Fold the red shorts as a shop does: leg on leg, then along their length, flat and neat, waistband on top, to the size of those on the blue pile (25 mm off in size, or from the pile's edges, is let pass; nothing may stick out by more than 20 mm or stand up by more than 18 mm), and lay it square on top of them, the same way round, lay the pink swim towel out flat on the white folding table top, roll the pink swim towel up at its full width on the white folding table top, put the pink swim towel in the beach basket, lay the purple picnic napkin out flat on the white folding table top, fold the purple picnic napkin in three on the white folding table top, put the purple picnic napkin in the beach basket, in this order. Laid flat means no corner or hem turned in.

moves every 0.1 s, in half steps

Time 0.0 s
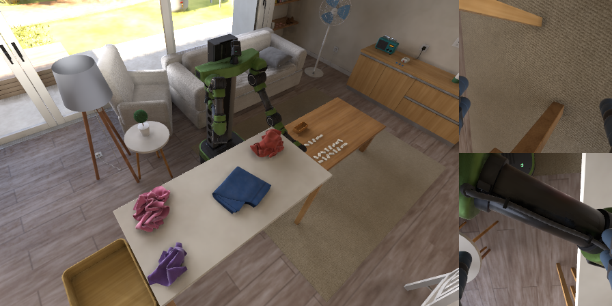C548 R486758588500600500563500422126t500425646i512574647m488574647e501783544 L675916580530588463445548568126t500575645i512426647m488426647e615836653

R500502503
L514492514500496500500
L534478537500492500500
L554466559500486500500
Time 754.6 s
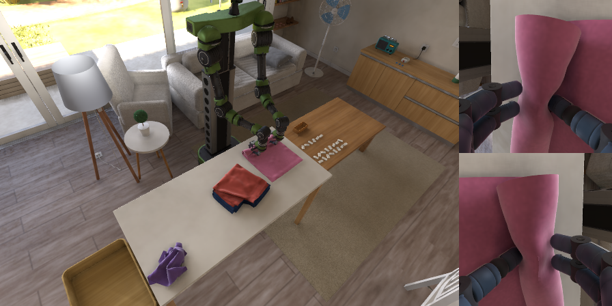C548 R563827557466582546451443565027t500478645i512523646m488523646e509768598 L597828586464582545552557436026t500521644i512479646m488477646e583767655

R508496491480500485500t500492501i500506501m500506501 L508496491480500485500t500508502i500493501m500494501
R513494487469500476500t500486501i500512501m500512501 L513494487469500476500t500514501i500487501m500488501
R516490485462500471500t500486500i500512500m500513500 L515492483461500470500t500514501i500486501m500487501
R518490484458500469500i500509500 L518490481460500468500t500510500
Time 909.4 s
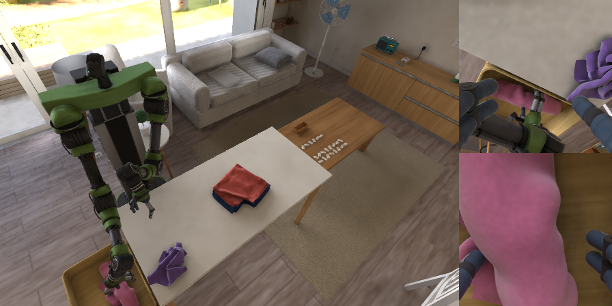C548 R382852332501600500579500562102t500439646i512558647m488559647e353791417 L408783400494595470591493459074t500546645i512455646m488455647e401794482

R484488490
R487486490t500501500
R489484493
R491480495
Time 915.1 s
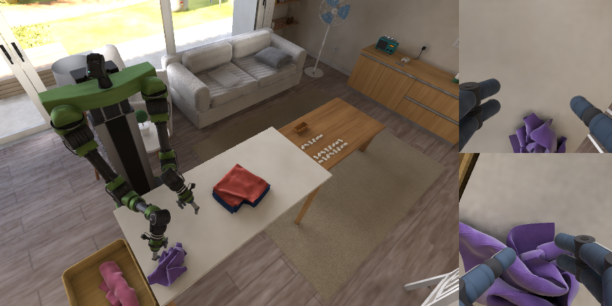C548 R432819365500600499524501597036t500473645i512526646m488527646e371791433 L465795413512599492585486450070t500544645i512457646m488457647e423797489

R512562496t500507499i500494499m500495500
R506552498504500499500t500510497i500492498m500492498
R500546500t500500501i500499500m500500501
R497540500t500504499i500496499m500496499
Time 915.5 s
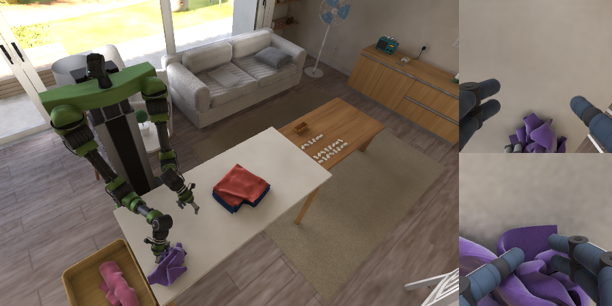C548 R434828365500600502524498597026t500479644i512521645m488522646e371790432 L465795413512599492585486450070t500544645i512457646m488457647e424797489

R497528500t500496502i500503501m500501501
Ri500502501
Rm500501501
hold
R497500500
hold
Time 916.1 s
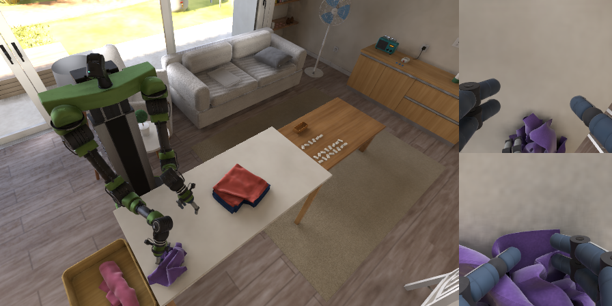C548 R434831365500600502524498597029t500476645i512523646m488523647e371791433 L465795413512599492585486450070t500544645i512457646m488457647e424797489

R496498501499494498500
R492498499499482498500
R490496497500470500500
R489496499500462500500
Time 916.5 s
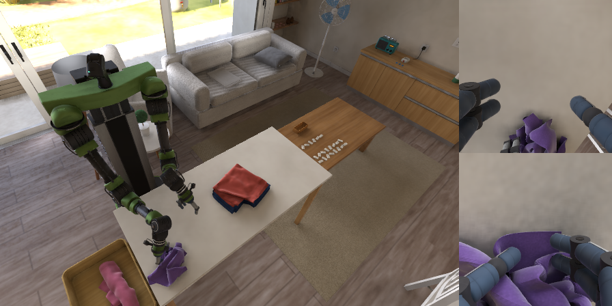C548 R433831364500600501517499599029t500476645i512523646m488523647e369792433 L465795413512599492585486450070t500544645i512457646m488457647e424797489

R490500500500460500500 L497500500
R493508501502462499500
R499512498500468500500
R503512498
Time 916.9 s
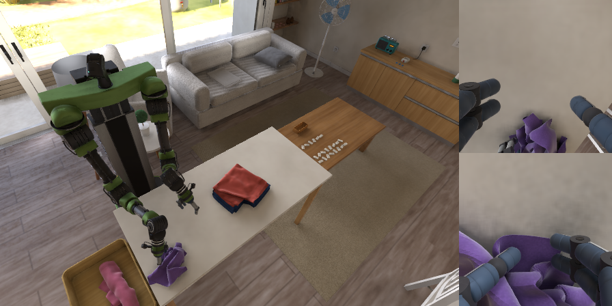C548 R432831364500600502496498600029t500476645i512523646m488523647e366794434 L465795413512599492585486450070t500544645i512457646m488457647e423797489

R506508498
hold
hold
hold
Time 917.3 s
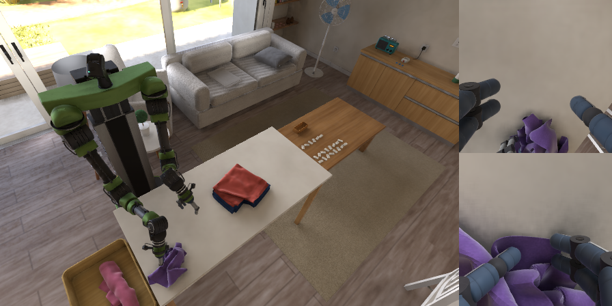C548 R433832364500600502492498600029t500476645i512523646m488523647e366794434 L465795413512599492585486450070t500544645i512457646m488457647e423797489

hold
hold
R497504500
R496510498
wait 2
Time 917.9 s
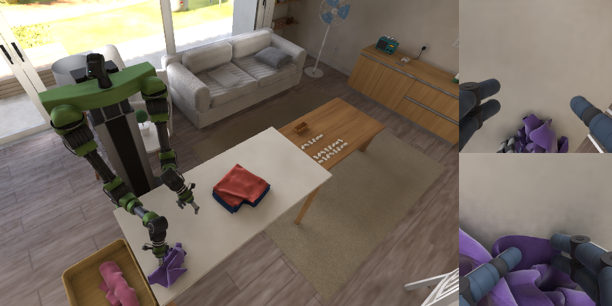C548 R433833364500600501492499600029t500477645i512523646m488523647e366794434 L465795414512599492585486450070t500544645i512457646m488457647e423797489

R497506500502500499500
Rt500498501
hold
hold
Rt500504501i500495500m500495500
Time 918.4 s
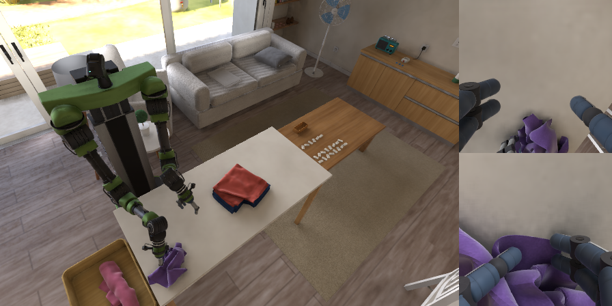C548 R433833364500600501492499600029t500477645i512523646m488523647e366794434 L465795414512599492585486450070t500544645i512457646m488457647e423797489

hold
Rt500504500m500495500
Rt500505500i500495500m500495500
R497508502t500505500i500495500m500495500
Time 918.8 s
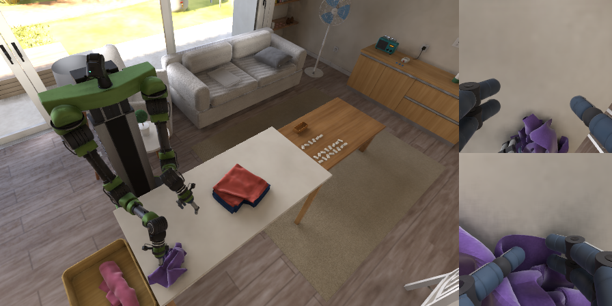C548 R433833364500600501492499600019t500481645i512518646m488518647e366794434 L465795413512599492585486450070t500544645i512457646m488457647e423797489

Rm500495500
Rt500504500i500495500m500494500
Rt500504500i500495500m500494500
Rt500504500i500495500m500494499
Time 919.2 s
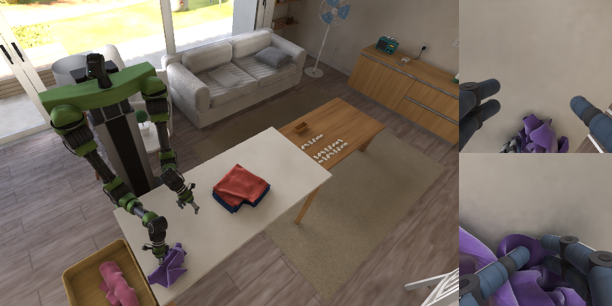C548 R433833364501600501492499600010t500486645i512512647m488513647e366795434 L465795414512599492585486450070t500544645i512457646m488457647e423797489

Rt500505500i500495500m500493499
Rt500505500i500495500m500499499
Rt500504500i500495500
Rt500504501i500495500
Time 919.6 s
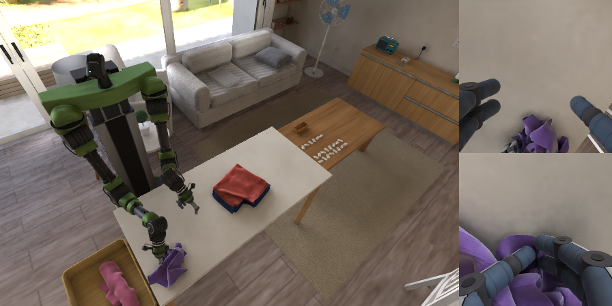C548 R433833364500600501492499600000t500491645i512507647m488510646e366795434 L465795413512599492585486450070t500544645i512457646m488457647e423797489

Rt500504501i500495500
Rt500504501i500494500
Rt500505500
Rt500503498i500496498m500497499
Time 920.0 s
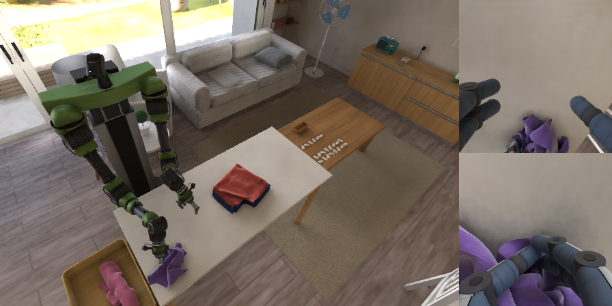C548 R433833364500600501492499600000t500495646i512504648m488512646e366794434 L465795414512599492585486450070t500544645i512457646m488457647e423797489

Rt500509495i500491495m500492497
Rt500514492i500487493m500488496
Rt500515493i500486494m500489496
Rt500514493i500487494
Rm500490496
hold
R497502500
R497498500
R497494500
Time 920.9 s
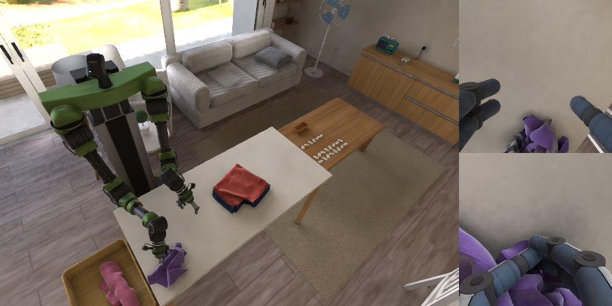C548 R433833364500600502492498600000t500498644i512502647m488508646e366794434 L465795413512599492585486450070t500544645i512457646m488457647e423797489

R496488501
R495482504
R492478506
R489476509
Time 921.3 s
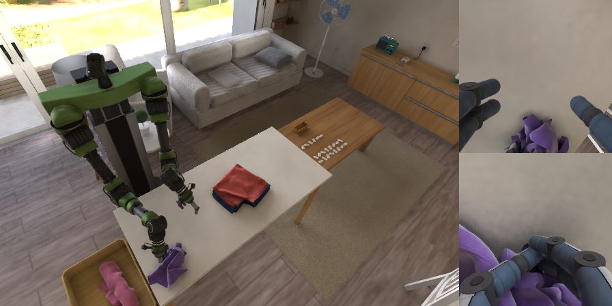C548 R432831364500600502492498600000t500498644i512502647m488508646e366795434 L465795413512599492585486450070t500544645i512457646m488457647e423797489

R489474509
R489474509
R490476510
R492482506
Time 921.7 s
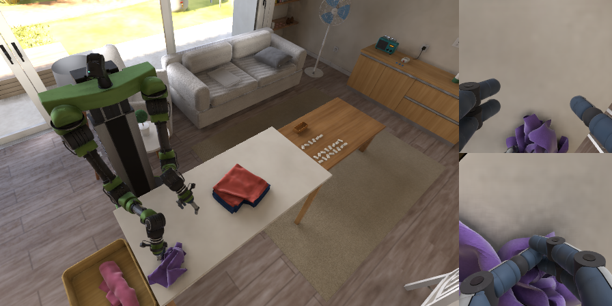C548 R431827366500600502492498600000t500498644i512502647m488508646e365795435 L465795413512599492585486450070t500544645i512457646m488457647e424797489

hold
hold
hold
hold
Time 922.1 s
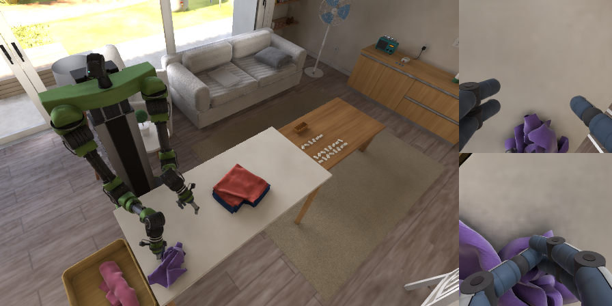C548 R431825366500600502492498600000t500498644i512502647m488508646e365795435 L465795413512599492585486450070t500544645i512457646m488457647e423797489

hold
hold
hold
hold
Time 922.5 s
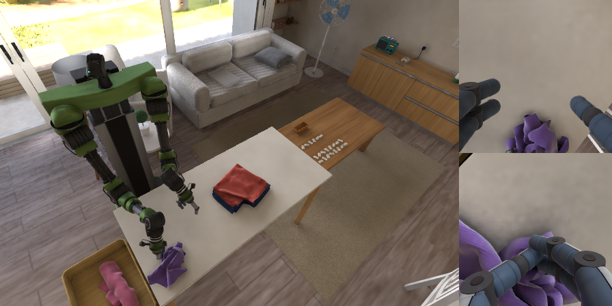C548 R431825366500600502492498600000t500498644i512502647m488508646e365795435 L465795413512599492585486450070t500544645i512457646m488457647e423797489

hold
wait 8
R498498501
R497488505500498500500 L498500507500502500500
R493478511500496500500 L499500511498502501500
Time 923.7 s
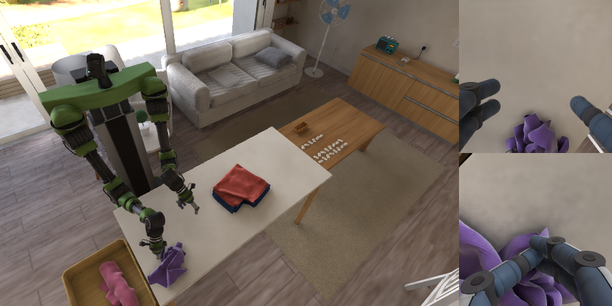C548 R431825366500600502492498600000t500499644i512502647m488506645e365795435 L465795414512599492585486449070t500544645i512457646m488457647e423797489

R493470513497496500500 L500500516497504502500
R490468516497496500500 L501498517
R491466515497494500500 L501498517496504501500
R491466515 L499498518
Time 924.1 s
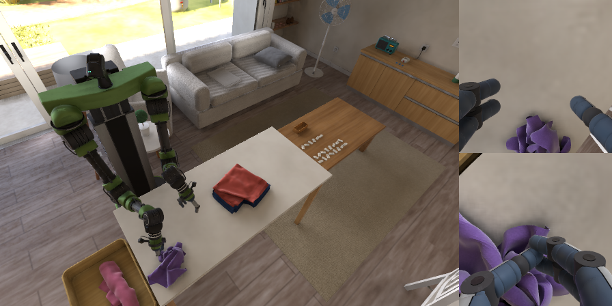C548 R430821368500600501490499599000t500499644i512502647m488506645e365796436 L465795416510599491584486448070t500544645i512457646m488457647e424799491

R491466515500494500500t500507496i500493496m500496498 L499500518497502502500
R491466515 L499500518497502502500
R491466515500494500500 L501500517497504502500
R491466517t500510494i500490494m500493497 L499500518
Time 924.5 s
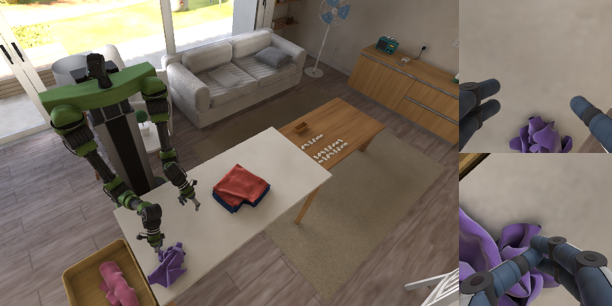C548 R429815371500600500486500599000t500499644i512503647m488506645e365796436 L465795419509599488584486447070t500544645i512457646m488457647e424800494

R490462520497494500500t500511494i500489494 L500498523496504501500
R490458526494494499500 L500496528
R490454529492494499500 L500496533494502502500
R488454530490494497500 L500496533494502502500
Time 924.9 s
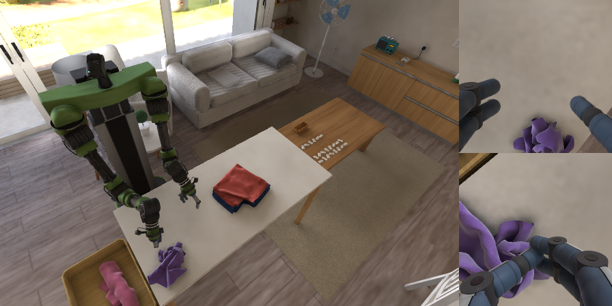C548 R427808374501600498483502599000t500499643i512503646m488506645e365797438 L466794423508599486583486446070t500544645i512457646m488457647e424802497

R488454530490494497500 L500496533492502503500
R486454531490494497500 L500494533492502503500
R486454531492494499500 L502496534494502502500
R486454531492494499500 L503496533494504502500
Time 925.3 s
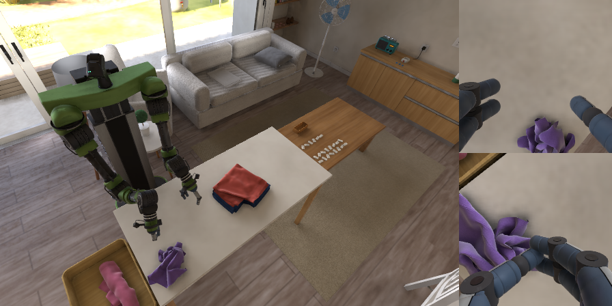C548 R426801379502600492480508598000t500499643i512503646m488506645e364798441 L466794428506598482583485446070t500544645i512457646m488457647e424804502

R489454531493494498500 L502496532494504502500
R489454531493494498500 L500496533494502502500
R488454530490494497500 L500496533494502502500
R488456530490494497500 L502496534494502502500
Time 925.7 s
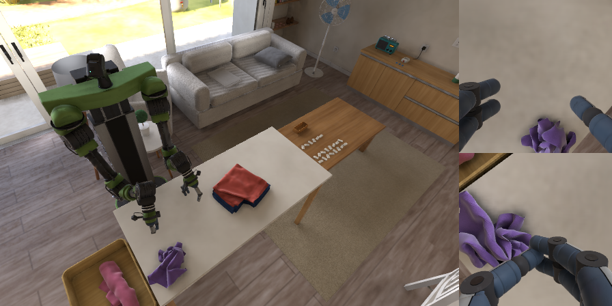C548 R424793384504599488477513596000t500499643i512503646m488506645e365799443 L467793434505598478582484445070t500544645i512457646m488457647e424806506

R488456530492494499500 L502496534494502502500
R488456530492494499500 L502496534494502502500
R488454530492494499500 L500496533494504502500
R490456529493494498500 L502496532494504502500
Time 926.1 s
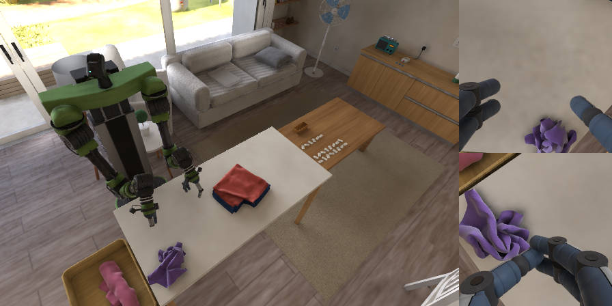C548 R423786389505598482473518595000t500499643i512503646m488506645e366799445 L467793439503597475581483444070t500544645i512457646m488457647e424808511

R490468520 L499496521
R493482511497498500500
L498500504498500501500
hold
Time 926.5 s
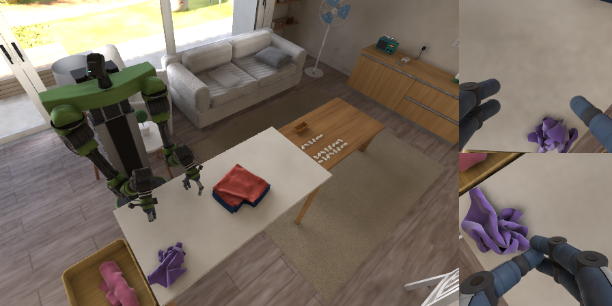C548 R422782392506598480472521594000t500499643i512503646m488506645e367799445 L468792442502596473581483443070t500544645i512457646m488457647e424808513

hold
hold
R505526483504508499500t500507496i500492496m500495498
R510554467508516501500t500494500i500504499m500505500
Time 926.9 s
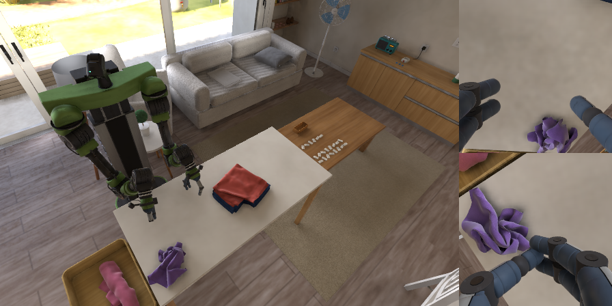C548 R422782392506598480472521594000t500499643i512503646m488506645e367799445 L468792442502596473581483444070t500544645i512457646m488457647e424809513

R516576452513522500500t500480502i500517501m500516502
R516584446514524502500t500477502i500521501m500519502
R516586446513524500500t500480502
R516586446513524500500
